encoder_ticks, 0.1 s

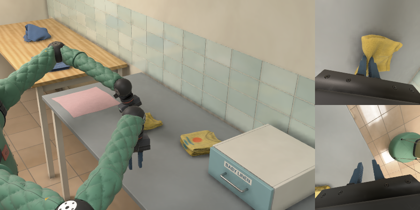R joints 109 58 -95 121 103 -94 -29, 639 -258 141, 1 0 -100, -100 -4 -1, 28. L joints 110 52 -110 115 81 -78 -10, 763 261 50, 30 9 -95, 91 28 31, 8. Torso joints 463. Base. Camera 364 -1455 1020, 26 85 -45, 96 -29 1
3283,2713,968,3429,3220,979,1716,28,3297,2645,798,3355,2965,1163,1935,8,463,0,0,2048

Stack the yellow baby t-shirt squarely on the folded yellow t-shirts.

3283,2713,967,3429,3220,979,1716,28,3306,2645,805,3352,2956,1157,1933,5,463,0,0,2048
